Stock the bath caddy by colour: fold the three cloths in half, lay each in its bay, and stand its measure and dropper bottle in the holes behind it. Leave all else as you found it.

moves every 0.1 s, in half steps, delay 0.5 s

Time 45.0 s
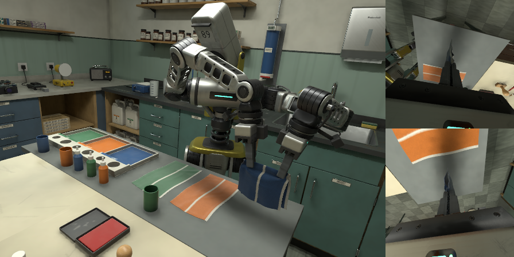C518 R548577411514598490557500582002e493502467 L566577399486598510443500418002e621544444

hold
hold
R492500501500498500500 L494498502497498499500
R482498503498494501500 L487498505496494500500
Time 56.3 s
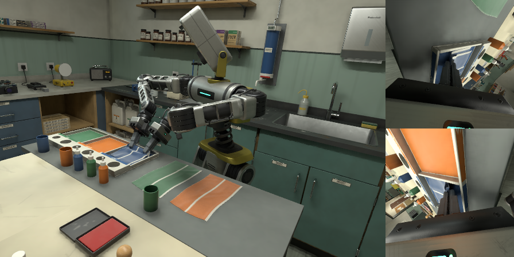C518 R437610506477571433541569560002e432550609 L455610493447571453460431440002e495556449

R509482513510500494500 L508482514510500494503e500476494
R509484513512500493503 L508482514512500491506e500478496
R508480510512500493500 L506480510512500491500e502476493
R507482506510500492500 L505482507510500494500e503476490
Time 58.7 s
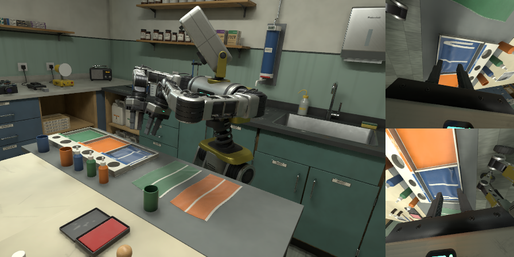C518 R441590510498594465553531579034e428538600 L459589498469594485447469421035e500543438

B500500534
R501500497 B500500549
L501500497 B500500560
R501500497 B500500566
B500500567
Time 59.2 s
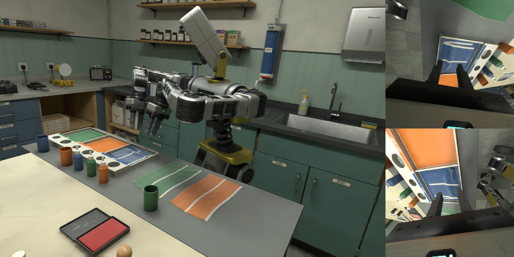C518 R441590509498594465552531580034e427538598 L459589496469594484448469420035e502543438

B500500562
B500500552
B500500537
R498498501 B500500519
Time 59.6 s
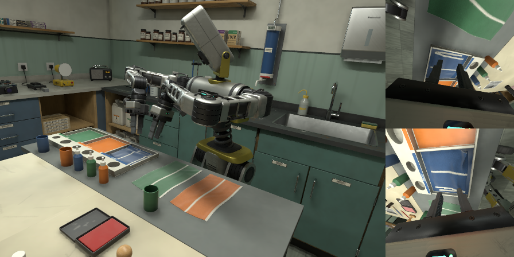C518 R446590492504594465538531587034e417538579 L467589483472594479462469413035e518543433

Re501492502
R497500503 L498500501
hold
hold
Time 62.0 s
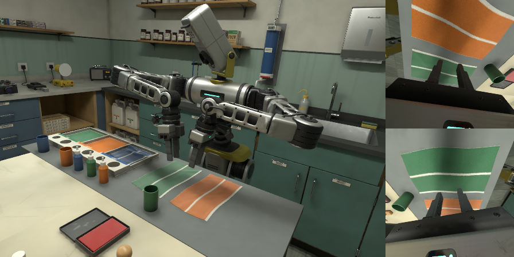C518 R490596453511598482546511588035e430525507 L509596442481598497454489412035e587550418

R554522458507510497500e560522455 L555522453507512495500
R536530471504506499500e542524469 L536532467506508498500
R521534483e524522480 L521534481
R510530492499500498505e513516489 L510528492
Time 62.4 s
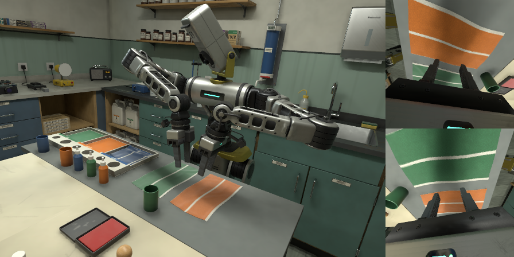C518 R502598443513598487553505585049e447514497 L521598431483598505448495415049e601550421

R503520497e507508495 L504518499
R500506500500500500497 L500508500
hold
hold
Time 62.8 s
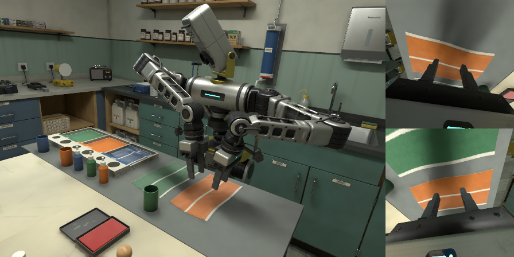C518 R511603436514599490557500582049e458519489 L529603424485598511443500418052e609552424

hold
hold
R500502500 L500502500
R500506500 L500504500
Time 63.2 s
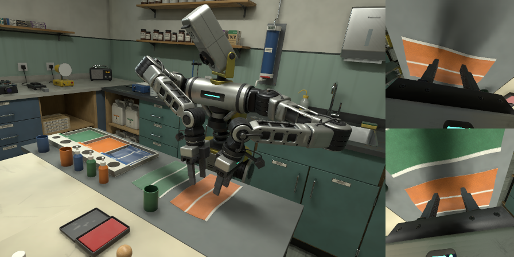C518 R512606436514599490557500582052e459520488 L530606423485598510443500418052e610553425

R500512500 L500510500
R500516500 L500514500
R500518500 L500518500
R500520500e507502495 L500522500
R502520499e509502495 L500522500500502500500
R502520499500502500500e509504495 L502522499
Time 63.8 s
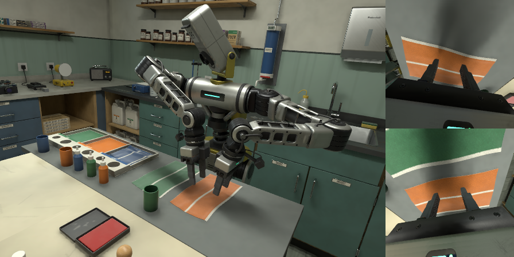C518 R512607436514599490557500582052e459521488 L530607423485598510443500418052e610553425

R500520500e505506496 L502520499
R500516500e504506499 L499516498
R500512500e504504499 L499510498
R500510500e502502499 L500508500
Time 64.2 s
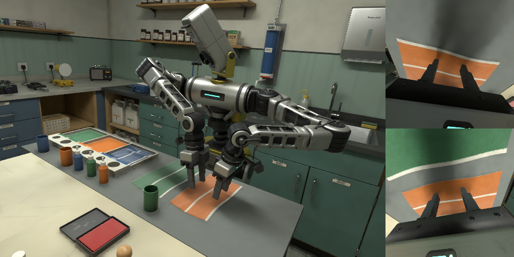C518 R512611436514599490557500582052e460522487 L530611423485598510442500418052e609554425

hold
hold
hold
R500510500500500500495 L500510500500500500495
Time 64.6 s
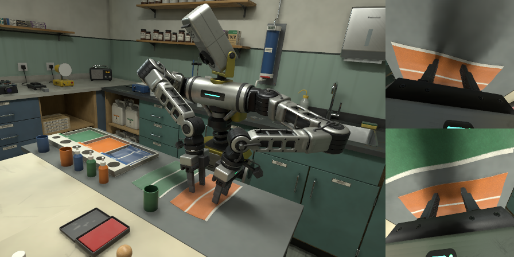C518 R512614436514598490558500581052e461523486 L530614423485598510442500418052e610555425

hold
hold
hold
R500510500500500500495 L499508498500500500495
hold
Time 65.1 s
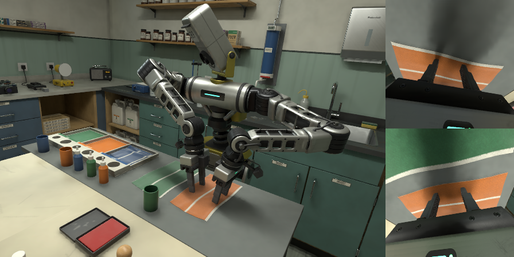C518 R512614436514598490558500581050e461523486 L530614423485598510442500418048e610555425

hold
hold
R500510500500500500495 L499508498500500500495
hold
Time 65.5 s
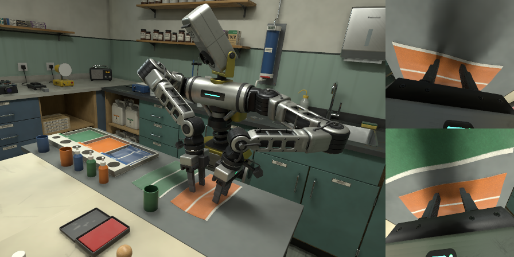C518 R512614436514598490558500581043e461523486 L530614423486598510442500419044e609555425

hold
hold
R497510499500500500495 L499508498500500500495
hold
hold
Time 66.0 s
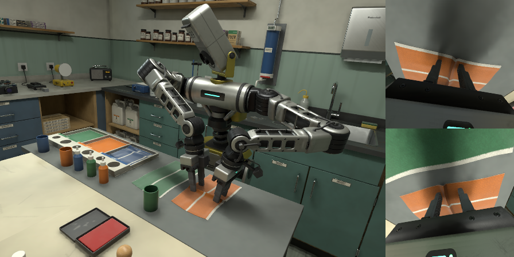C518 R512614436514598490558500581039e461523486 L530614423486598510442500419039e609555425

hold
R497510499501500502495 L499508498500500500495
hold
hold
hold
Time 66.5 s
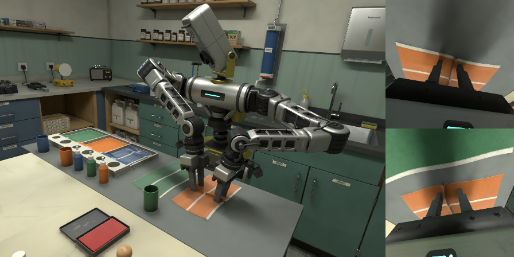C518 R512614436515598490558500581035e461523486 L530614423486598510442500419035e609555425

R497510499500500500495 L499508498502500499495
hold
L500508500500500500500
hold
hold
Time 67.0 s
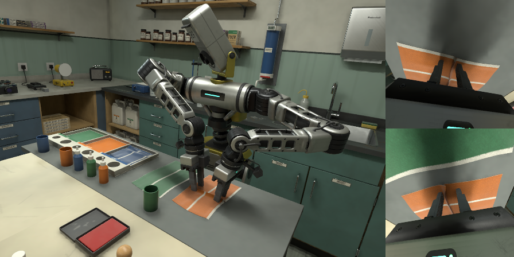C518 R512614436514598490558500581031e461523486 L530614423486599510442500419031e609555425

hold
R497510499500498500494 L500508500502500499495
hold
hold
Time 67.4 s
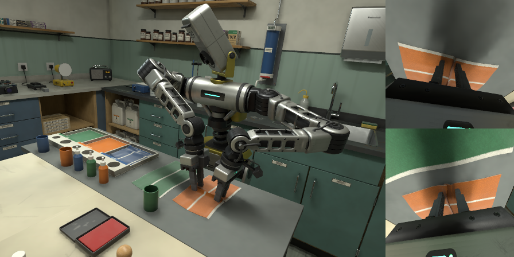C518 R512614436515598490558500581027e461523486 L530614423486599510442499419026e609555425

hold
R499510498501500502495 L500508500500500500496
hold
L500508500500500500497
hold
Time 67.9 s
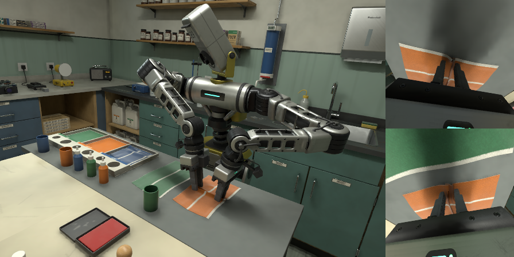C518 R512614436515598490558500582021e461523486 L530614423486598510442500419022e609555425

R497510499500500500495 L500508500502500499497
hold
hold
hold
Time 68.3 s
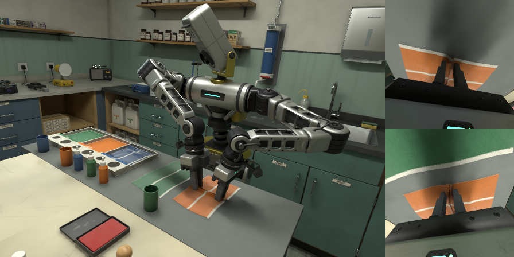C518 R512614436514598490558500582017e461523486 L530614423486599509442499419016e609555425

R498510501500500500496 L502508499500500500496
hold
hold
R497510499
R497510499501500502497 L502508499502500499497
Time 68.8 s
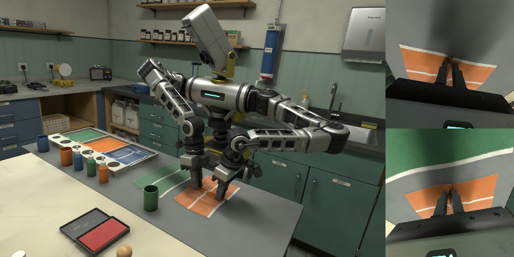C518 R512614436514598490558500582013e461523486 L530614423486598510442500419013e609555425

hold
hold
hold
hold
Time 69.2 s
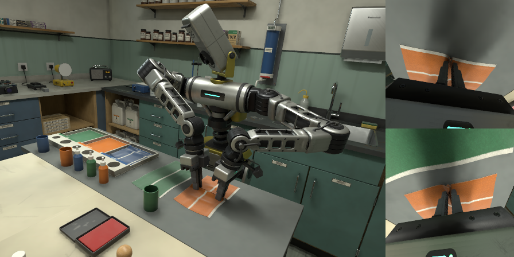C518 R512614436515598490558500581010e461523486 L530614423485598509442499419009e609555425

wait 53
R497506499 L502504499
R497500499 L502500499
R497488499500500500500 L500488500500500500495
R497476499 L500474500
R500464500500500500495 L500462500
R500460500 L500460500
R500458500 L500460500
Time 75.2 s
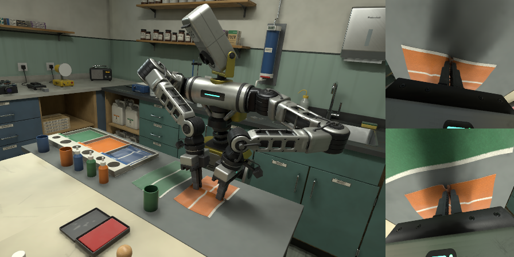C518 R512614436514599490558500581006e461523486 L530614423485598510442500419004e610555425

R498460501 L500458500
R498458501 L500458500
R499458503 L500458500e497480497
R500458500 L500460500
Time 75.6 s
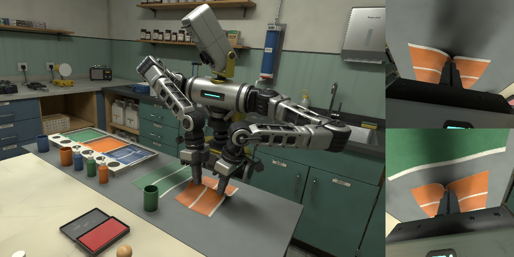C518 R512607436514598490558500581002e460519488 L530607423485598510442499419002e610553425

R500458500 L502460499
R500458500 L502460499
R500460500 L502458499
R500460500 L499458498
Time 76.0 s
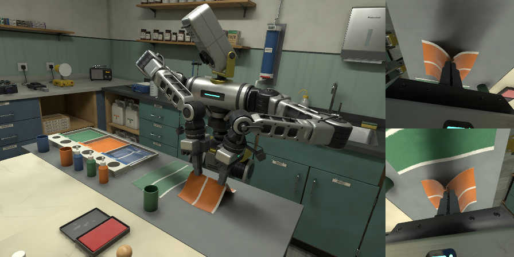C518 R512598436514598490558500581002e459514490 L530598423485598510442499419002e609550424

R500458500 L499458498
R500458500 L500460500
R500460500 L500460500
R500464500 L501464502
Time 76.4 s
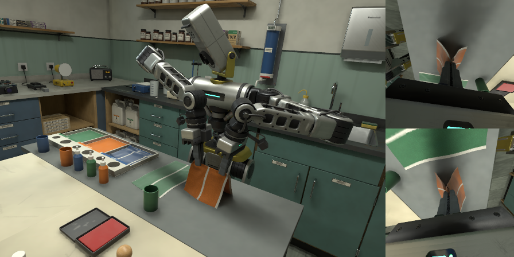C518 R512589436514598490558500581002e459510493 L530589423485598510442499419002e609547424

R500468500 L500468500
R500476500 L502478499
R500486500 L500486500
R500494500 L500494500
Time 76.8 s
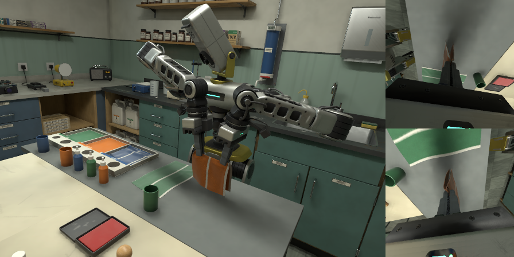C518 R512580436514598490558500581002e459507495 L530580423485598510442500419002e608544423

hold
hold
B500500499
B500500494
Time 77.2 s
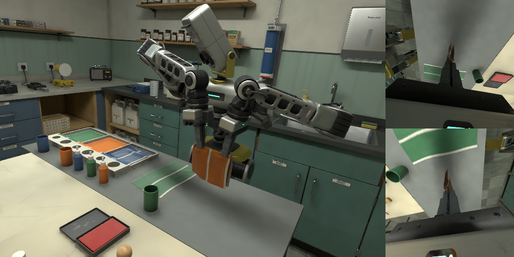C518 R512575436514598490558500581002e459505496 L530575423485598510442500419002e607542423

B500500483
B500500470
R496500501 L498500501499500498500 B500500457
B500500446
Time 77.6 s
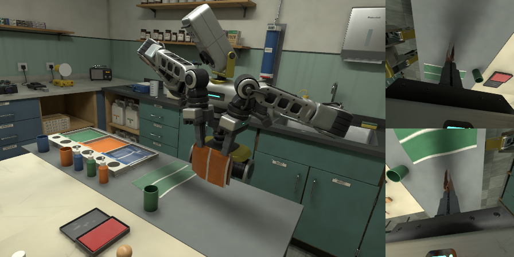C518 R512574436514598490558500581002e459505496 L530574423485598510442500419002e606542423

L498500501 B500500436
R498500501 B500500429
L498500501 B500500425
B500500424
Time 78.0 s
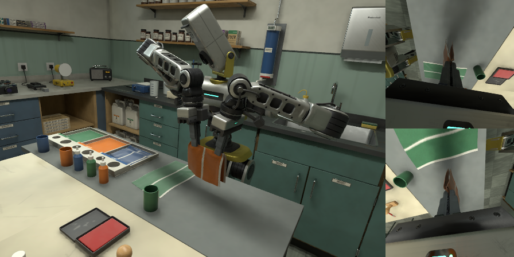C518 R504574439513598489564500576002e456505503 L521575424486598511435500424002e597542418

B500500424
B500500427
B500500432
B500500440
